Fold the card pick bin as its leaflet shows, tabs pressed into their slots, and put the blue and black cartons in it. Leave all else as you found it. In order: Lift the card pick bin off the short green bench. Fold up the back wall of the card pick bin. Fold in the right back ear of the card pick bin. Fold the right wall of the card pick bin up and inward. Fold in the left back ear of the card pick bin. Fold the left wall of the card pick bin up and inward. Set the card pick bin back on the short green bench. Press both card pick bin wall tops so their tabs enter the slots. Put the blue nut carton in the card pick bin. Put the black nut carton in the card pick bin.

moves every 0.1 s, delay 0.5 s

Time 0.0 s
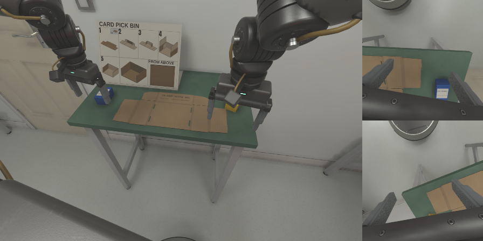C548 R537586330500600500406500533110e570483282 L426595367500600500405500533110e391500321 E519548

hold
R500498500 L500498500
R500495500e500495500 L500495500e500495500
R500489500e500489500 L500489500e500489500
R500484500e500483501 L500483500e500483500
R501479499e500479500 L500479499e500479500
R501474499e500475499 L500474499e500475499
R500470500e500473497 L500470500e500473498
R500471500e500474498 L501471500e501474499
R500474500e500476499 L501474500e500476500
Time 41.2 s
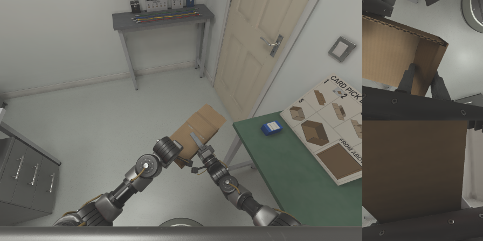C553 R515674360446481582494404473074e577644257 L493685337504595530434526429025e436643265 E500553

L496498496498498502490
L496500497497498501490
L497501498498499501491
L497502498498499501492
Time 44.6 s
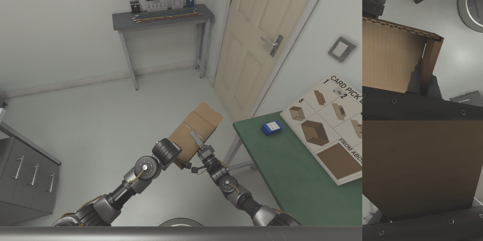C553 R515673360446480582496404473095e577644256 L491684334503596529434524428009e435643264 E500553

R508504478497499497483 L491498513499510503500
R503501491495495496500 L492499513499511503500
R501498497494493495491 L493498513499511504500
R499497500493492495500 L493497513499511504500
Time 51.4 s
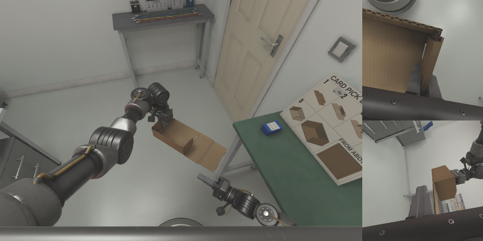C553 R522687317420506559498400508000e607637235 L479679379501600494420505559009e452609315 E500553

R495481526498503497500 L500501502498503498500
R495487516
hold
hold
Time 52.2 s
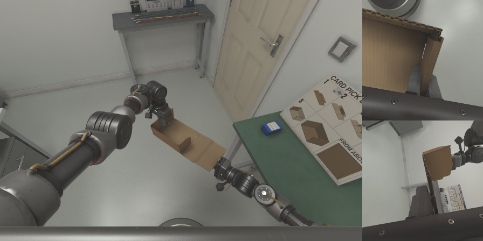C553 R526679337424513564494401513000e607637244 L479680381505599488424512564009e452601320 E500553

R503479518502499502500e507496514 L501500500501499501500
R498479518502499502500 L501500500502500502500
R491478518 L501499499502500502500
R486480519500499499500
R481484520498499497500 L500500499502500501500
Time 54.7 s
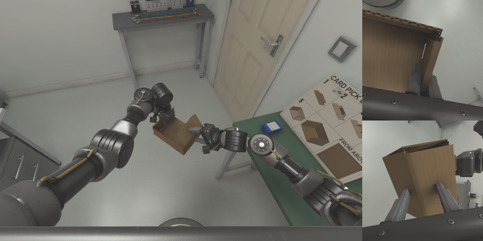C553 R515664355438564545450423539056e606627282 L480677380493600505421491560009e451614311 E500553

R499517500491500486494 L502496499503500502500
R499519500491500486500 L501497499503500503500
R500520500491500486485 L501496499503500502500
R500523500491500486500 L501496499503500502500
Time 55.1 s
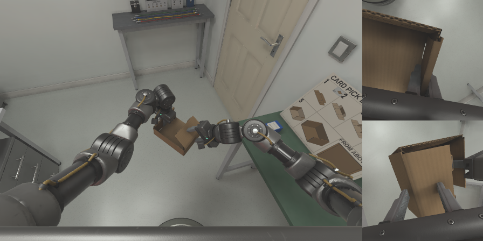C553 R515667356449578537437437546056e601622293 L480676379488599509421485559009e451616309 E500553

R500528500491500486485 L503495499502500501500
R501532499493500488500 L504495498502500500500
R500529500496500492482 L505495498501501498495
R503520498498500496500 L505496498500501498495
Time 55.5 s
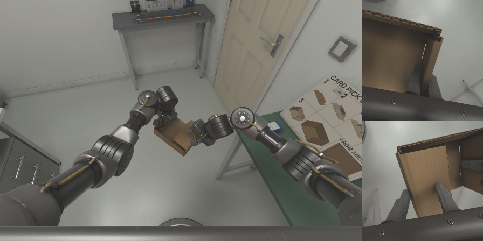C553 R515672356462588529429452551047e591619302 L480675379484598514421479558009e450617308 E500553

R503508497499500499490 L506497498498501497495
R504502496 L505497499498501496495
R503500496499501499491 L504497499
R503499497499501498493
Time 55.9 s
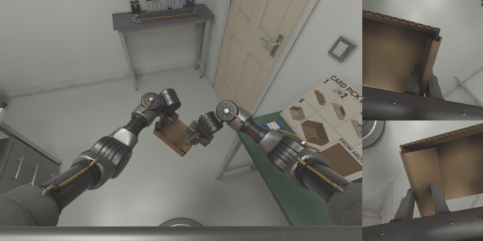C553 R516683356478596519422471555019e582617307 L480674379478595520422470555010e449618307 E500553

R502498497499500498493
R502499498499500499494 L502498499498500497500
R501501499499500499495 L503498499
R500502499
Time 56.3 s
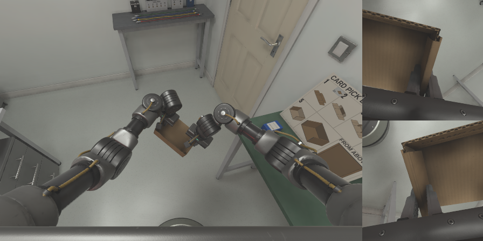C553 R517684355478596519422471555014e583618306 L480674379478595520422470555010e449619307 E500553

hold
hold
R504495504497496497500 L503496500497497496500
R510488509496493494500 L504493501496493493500
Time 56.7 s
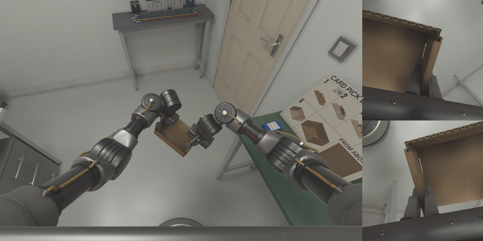C553 R518682354479596519422471555009e584618306 L481674379479596520422471556009e449619307 E500553

R513483513495490492500e492470528 L506491502495490491500
R514482514495489492500e492464530 L507491501494490490500
R514481515494489492500e491460531 L507491501494489490500
R514480514494489491500e490456531 L508490500494489490500
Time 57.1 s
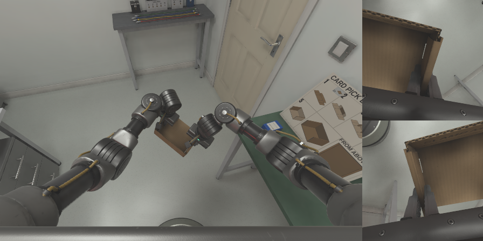C553 R518682354479596519422472555009e583617307 L481674379479596520422471556009e449619307 E500553

R513480514494489491500e488454529 L508490500494489490500
R513480515495489491500e486453527 L508489500494489490500
R512481515495489492500e483457522 L508490500495490490500
R511484513496491492500e482463517 L508491500495491491500
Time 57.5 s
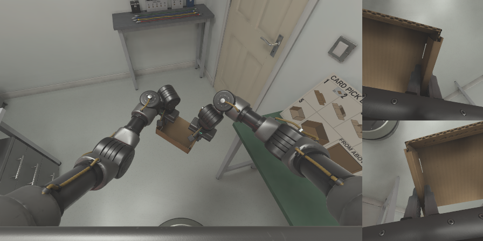C553 R522676359485598512413482546009e581605317 L482672379486598513413481546009e453617307 E500553

R508490508497494494500 L506493500496494493500
hold
hold
hold
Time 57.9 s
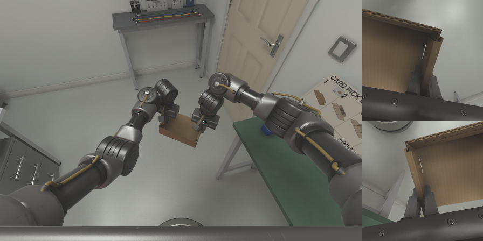C553 R527667365494600503406493534009e576588328 L484669379494600505406493534009e456616308 E500553

hold
L501498500499500498500 B501500495
B502500486
R501503499 L501498500 B503500474
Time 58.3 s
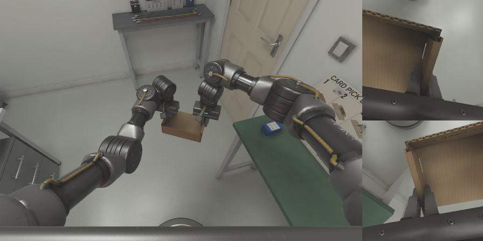C553 R530663368499600500404499527009e573582330 L486667379500600502404499528009e458615308 E500553

B504500464
R503503498 L503498500 B506500454
R503503498 B507500445
L503498500 B508500436
R502503498 B508499429
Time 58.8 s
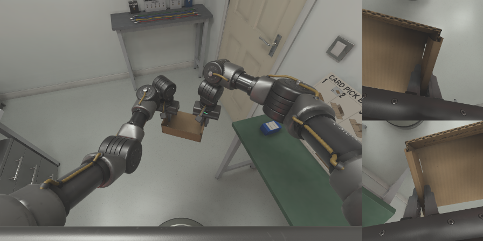C553 R530663369499600500404500527009e575582330 L486667379500600502404499528009e459615309 E500553

R502503498 B509499423
B510499419
L502498499 B511499417
R501503498500500499500 B511499415
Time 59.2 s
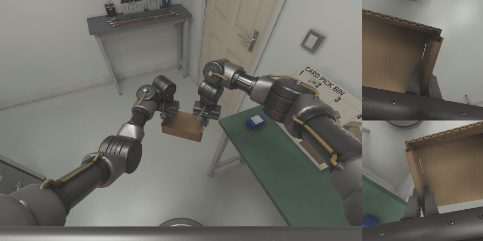C553 R530663368499600500404500528009e574582330 L486667379500600502404499528009e458615308 E500553

R501503498 B510499416
B510499415
B510499417
B510499422
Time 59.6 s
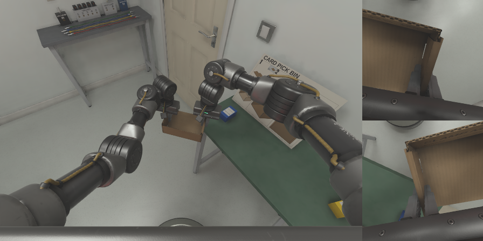C553 R530663368499600500404499528009e577582328 L487667379500600502404499528009e461615310 E500553

B509499428
B508499435
R499503498 B507499442
B506499450
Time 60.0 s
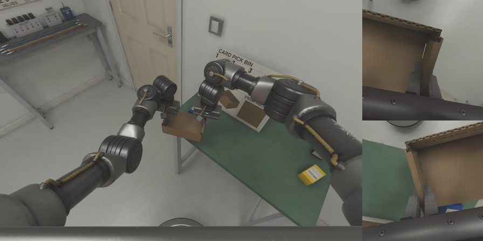C553 R530663368499600500404499528009e574582330 L487667379500600502404499528009e458615308 E500553

B505500460
L499498499 B504500470
R499503499 B502500480
R498503499
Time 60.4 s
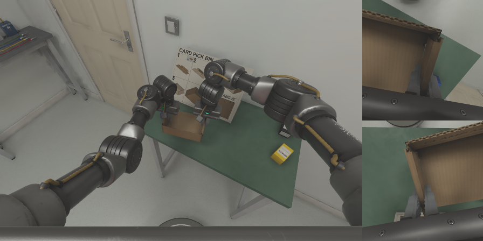C553 R530663368499600500404499528009e576582329 L487667379499600501404499528009e460615309 E500553

L498498499
hold
hold
R501503499
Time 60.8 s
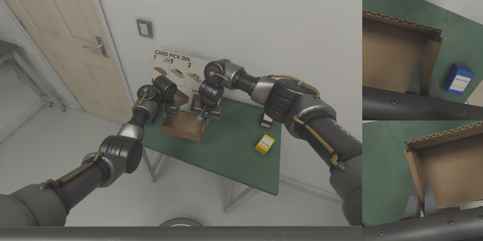C553 R530663368499600500404499527009e573582330 L486667379499600502404499528009e458615308 E500553

hold
hold
hold
R497510502500499500507 L496509500500499500507
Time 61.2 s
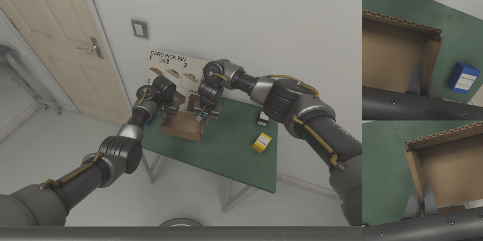C553 R530663369499600500404499527009e574582330 L486667379500600502404499528009e458615308 E500553

R494521505500497500500e485502500 L494519501500498500500
R492530507500496500500e477504500 L491527502500497500500
R492532509500496499500 L491528503500496499500
R492532508500496499500 L492529502500497499500
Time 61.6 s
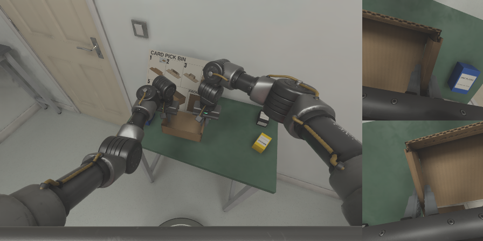C553 R529663368499600500404499527009e573582330 L486667379500600502404499528009e458615308 E500553

R493529506501497499500 L493527502500497499500
R496524504 L495522501
R499519502 L498517501500499499500
R500516500 L500513500
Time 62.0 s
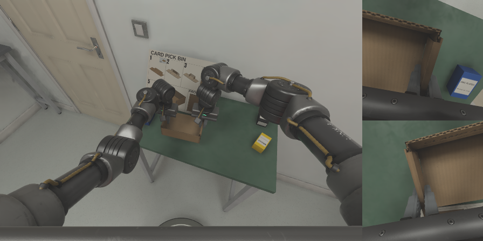C553 R527671371499600500403499524009e566583330 L484675380499600502403498525010e454615309 E500553

R501517499 L500512500
L500510499
R501510500
L499506500
